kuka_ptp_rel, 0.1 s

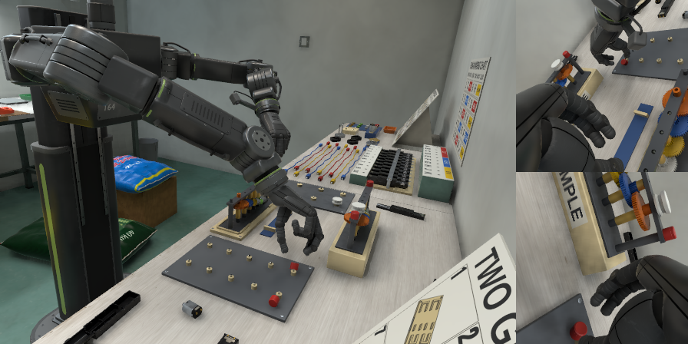R joints 94 23 -123 74 -125 42 -133, 675 -148 45, 15 -34 -93, 92 40 0, 28, tips 12 19 104, 20 60 106, 5 60 105, -8 33 55, -18 33 50. L joints 83 42 -87 110 67 -56 43, 518 51 137, -8 -11 -99, -84 54 0, 18, tips 13 -24 104, 20 -55 106, 5 -55 105, -8 -34 55, -18 -33 50. Torso joints 662. Base. Camera 829 -677 377, -39 86 -33, 90 43 6

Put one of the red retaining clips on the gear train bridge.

R: PTP_REL {A1 -0.10, A2 0.09, A3 -0.02, A4 0.47, A5 -1.24, A6 0.52, A7 1.43}
R: GRIP(27.9)
